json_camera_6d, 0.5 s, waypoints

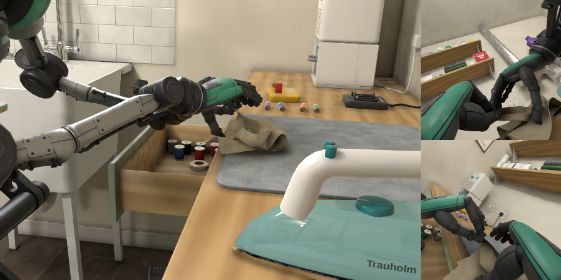R 48 -46 969, 44 59 68, 56 -77 31, 82, tips 16 -1 125, 21 96 125, 4 96 125, -13 97 122, -28 97 106. L 44 -71 1009, 78 41 -47, -21 88 43, 0, tips 23 -42 125, 17 -52 126, 5 -44 122, -13 -47 121, -28 -49 109. Camera 471, 3 -95 -31
{"right": {"position": [0.048, -0.046, 0.969], "rotation": [-0.704, -0.242, 0.667, 0.558, -0.770, 0.310], "gripper": 0.082, "thumb": [0.016, -0.001, 0.125], "index": [0.021, 0.096, 0.125], "middle": [0.004, 0.096, 0.125], "ring": [-0.013, 0.097, 0.122], "little": [-0.028, 0.097, 0.106]}, "left": {"position": [0.044, -0.071, 1.009], "rotation": [-0.588, 0.237, -0.774, -0.209, 0.879, 0.429], "gripper": 0.000, "thumb": [0.023, -0.042, 0.125], "index": [0.017, -0.052, 0.126], "middle": [0.005, -0.044, 0.122], "ring": [-0.013, -0.047, 0.121], "little": [-0.028, -0.049, 0.109]}}

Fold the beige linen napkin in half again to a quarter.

{"right": {"position": [0.059, -0.048, 0.982], "rotation": [-0.704, -0.241, 0.668, 0.556, -0.772, 0.308], "gripper": 0.084, "thumb": [0.015, -0.004, 0.125], "index": [0.021, 0.096, 0.125], "middle": [0.004, 0.096, 0.125], "ring": [-0.013, 0.097, 0.122], "little": [-0.028, 0.096, 0.107]}, "left": {"position": [0.045, -0.071, 1.009], "rotation": [-0.588, 0.236, -0.774, -0.210, 0.879, 0.428], "gripper": 0.000, "thumb": [0.017, -0.063, 0.114], "index": [0.020, -0.036, 0.120], "middle": [0.005, -0.043, 0.122], "ring": [-0.013, -0.047, 0.122], "little": [-0.028, -0.050, 0.109]}}
